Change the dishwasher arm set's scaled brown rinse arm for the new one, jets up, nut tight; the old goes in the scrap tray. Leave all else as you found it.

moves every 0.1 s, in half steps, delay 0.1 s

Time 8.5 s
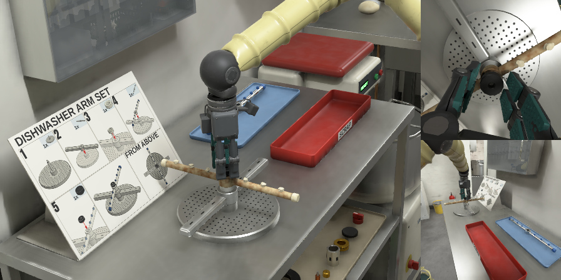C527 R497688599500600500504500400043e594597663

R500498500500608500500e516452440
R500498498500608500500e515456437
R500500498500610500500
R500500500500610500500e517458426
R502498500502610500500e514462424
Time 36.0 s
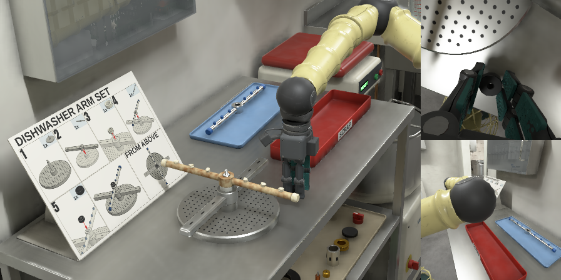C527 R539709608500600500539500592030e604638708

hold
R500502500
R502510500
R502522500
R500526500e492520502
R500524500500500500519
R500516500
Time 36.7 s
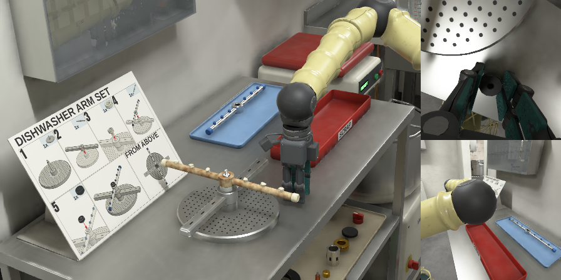C527 R539713608500600500539500592030e604641708

hold
hold
hold
hold
R500484498
R500466498500502500500
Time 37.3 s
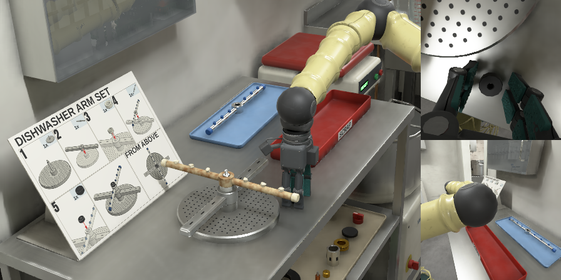C527 R539715608500600500539500592050e603642708

R500440498500504500504e511470495
R498416499e515460492
R498400499500504500500e516454490
R495398497500506500500e515452486
R474406494500506500500e500456475
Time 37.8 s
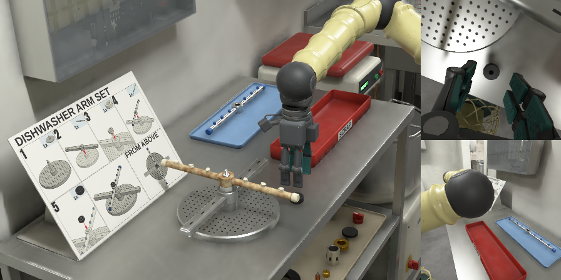C527 R538697608500600500542500591054e607633707

R448420488500506500500e479464464
R422444482501508498500e458474453
R406466478502508500503e444486446
R399480475500508500500e436496441
R397486474500508500495e438500441
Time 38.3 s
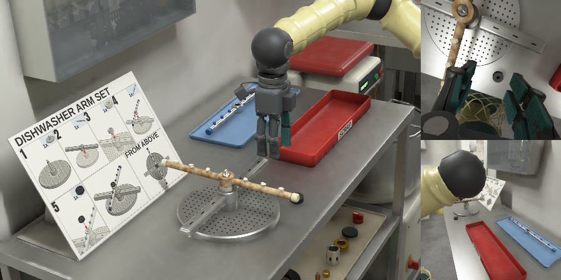C527 R523678604500600500547500588056e600624697

R404490478500508502500e443500444
R417498481500506502500e453504452
R441514488500504502500e465510467
R463532493500504502500e475516483
R481532497
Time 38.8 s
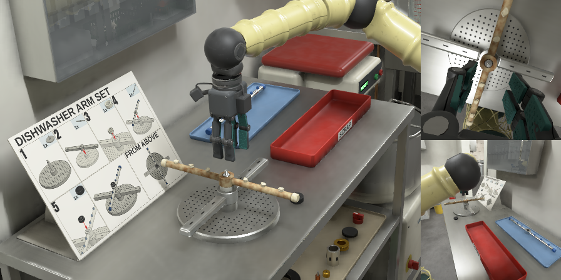C527 R500676599501600500553499585051e586625683

R494524499500502502500
R500512500
hold
hold
R500514500
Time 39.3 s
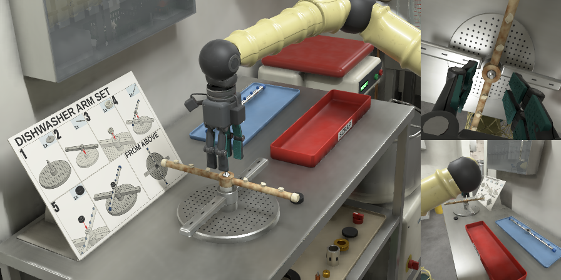C527 R498681599500600500554500584051e584627682

R502528500500500500503
R502546501500500500503e494524510
R500552502500500500496e495528512
R498544500e493522506
R500528498
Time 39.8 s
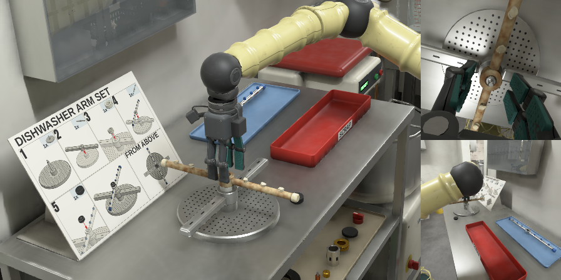C527 R498690599500600500554500584054e583631684

hold
R500502500
R500500500500500502460
R500500500500500502460
R500498500500500500461
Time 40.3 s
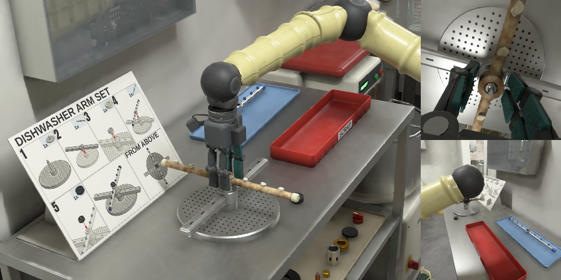C527 R498694599500600500554500584038e582633684

hold
hold
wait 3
R500498498
hold
hold
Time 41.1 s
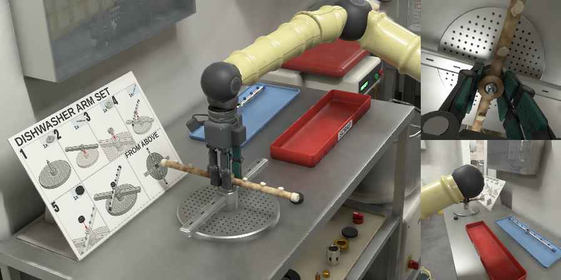C527 R498694599500600500554500584032e582633684

hold
R502484500
R502468500
R502454500e507482496
R502444500e507482494
R502432501e511472493
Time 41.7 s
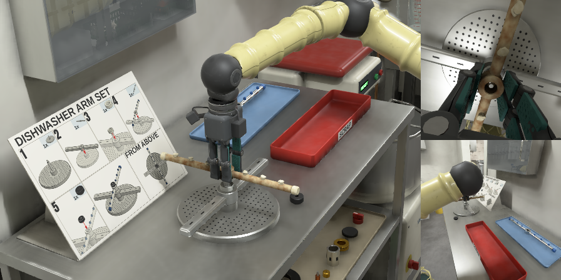C527 R498688599500600500554500584032e583630684

R506424507500504500500e516466496
R518442522500512500500e528472512
R531468542500518500500e540480529
R545490565500526500500e556488550
R557502581500534500500e570494565
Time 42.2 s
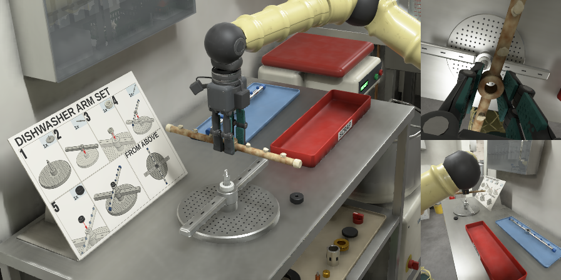C527 R502673604500600500561500580032e590623686

R562510586500538498500e576498568
R560512586500538498500e577500563
R558510587500538498500e581502561
R561506588500538498500e584502558
R565504587502538500500e588502555
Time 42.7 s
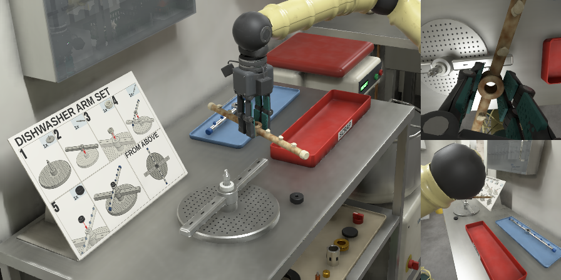C527 R517676626499600500584501554032e610623703

R565504587502538500500e589504550
R562506586500536498500e588508547
R562508586500536498500e589510542
R564510585501538498500e590514540
R564510585501538498500e591518537
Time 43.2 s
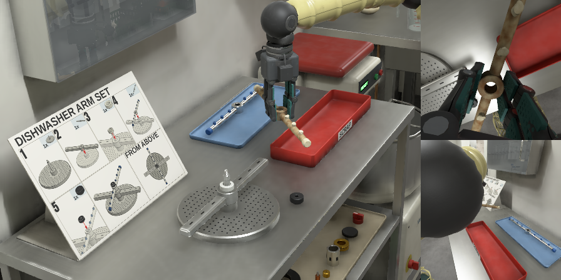C527 R535678650499600499598501522032e635625717

R563510588500538500500e592520533
R561508590500538500500e594522531
R563510590501538498500e591526527
R563512588501538498500e590528523
R560512586502536500500e587530520
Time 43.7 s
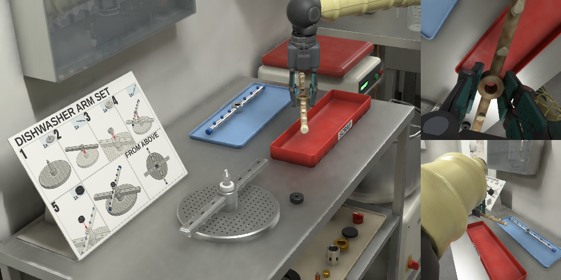C527 R552681674500600500599500486032e661631726

R558512585502536500500e582530515
R552530576501536498500e574536515
R544548561500532498500
R530558540500524500500
R517558520502516500500
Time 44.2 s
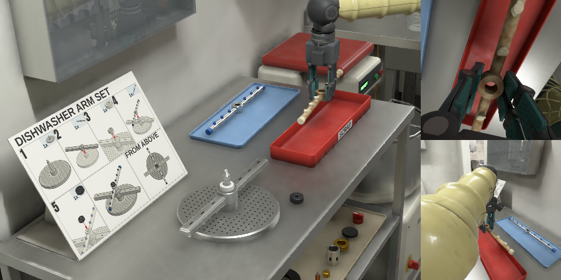C527 R567688695500600499589500454032e682641731

R504544507502508500500
R498526500500504500500
R500510498500502500500
hold
hold
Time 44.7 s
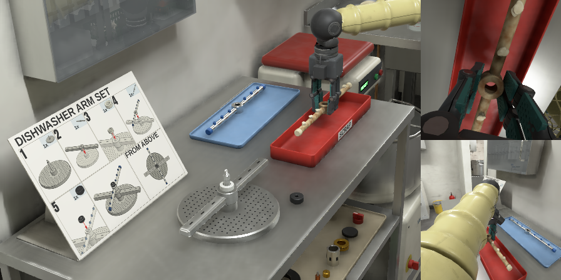C527 R569699698500600500584500446032e685644732

hold
hold
R498510500
R498524500
R500542500e499520506
R502550500e502526508
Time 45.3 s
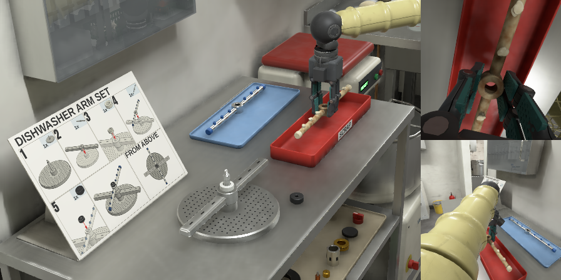C527 R569701698500600500585500447032e685645732

R502546500
R500534498
R500522498
R500516500500500500517
R500508500
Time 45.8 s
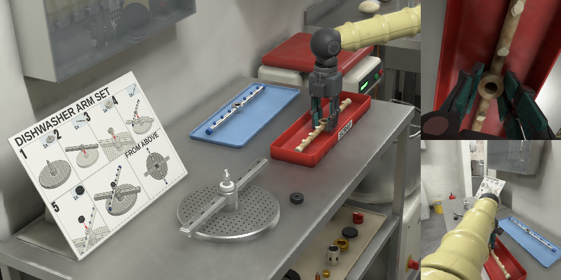C527 R569712698500600500585500447032e684649733

hold
hold
hold
hold
R500484498
R500466498
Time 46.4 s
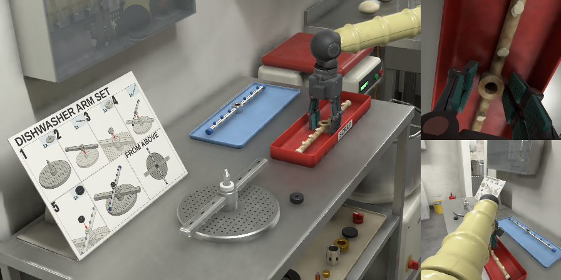C527 R569713699500600500585500447050e684650733

R500440500
R496422501e501478494
R487422507e490476494
R473436517e476474494
R448460531e457476494
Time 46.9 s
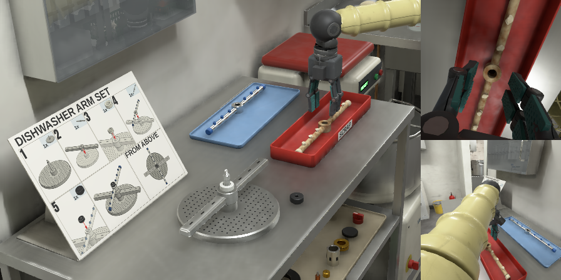C527 R568698699500600500585500447050e684645732

R428482542502498500500e437482495
R414496552e427486495
R411500557e424488494
R409500559e424492492
R409498559500498502500e423494490
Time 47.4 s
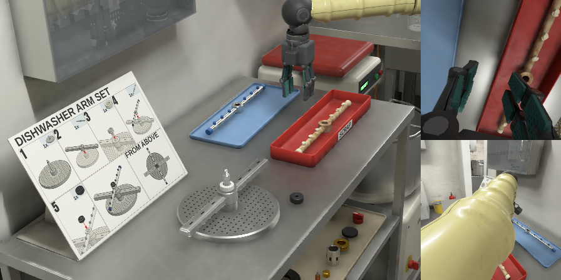C527 R549692711501600500585499447050e668640730

R409498559e419494487
R409498557e416496484
R409498555502498501500e413500480
R410502555e412504478
R422508550e423508480
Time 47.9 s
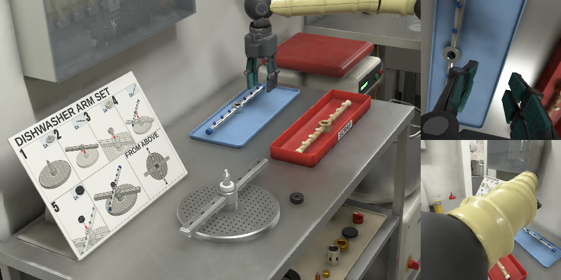C527 R525691727501600499586499449050e645639726

R436518542e437516485
R460532528
R479544513
R491538506
R496526501
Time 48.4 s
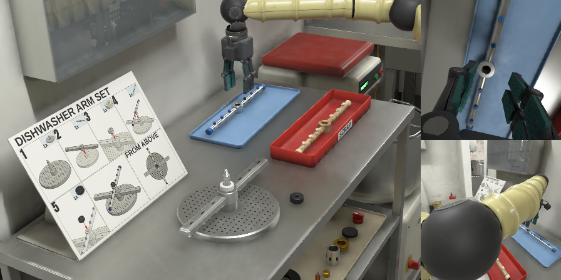C527 R511697737501600499586499449050e630642723

R500514498
hold
hold
hold
R496512501
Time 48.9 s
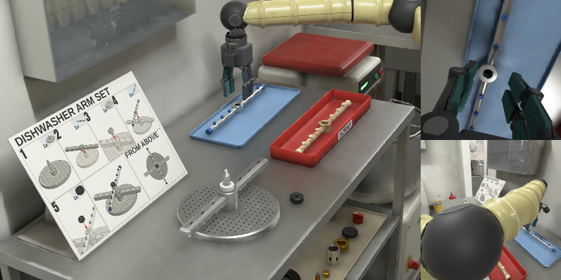C527 R510701737500600500586500449050e630644723

R495528503500500500503
R494544501500500500503e495522505
R496550501500500500503e496528507
R498542499500500500495
R498526499
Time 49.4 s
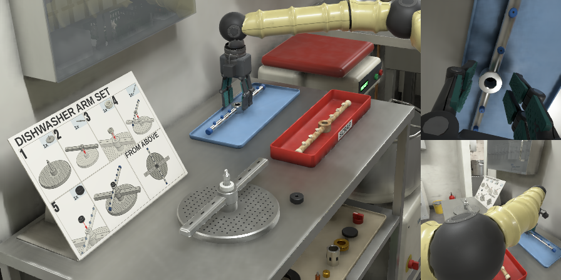C527 R509711738500600500586500449053e629648724

R500510498
hold
R500500498500500500460
R500500498500500500460
R500498498500500500464
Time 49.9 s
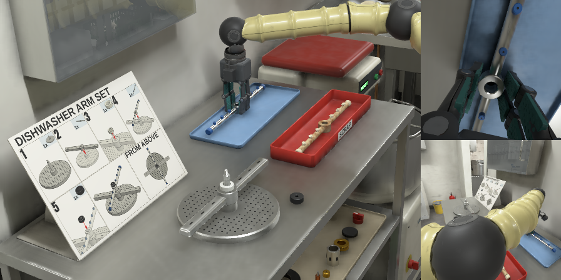C527 R509713738500600500586500449033e628649724

hold
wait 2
R500484500
R502464500
R501430498500498500500
R501404496502496500500e502466489
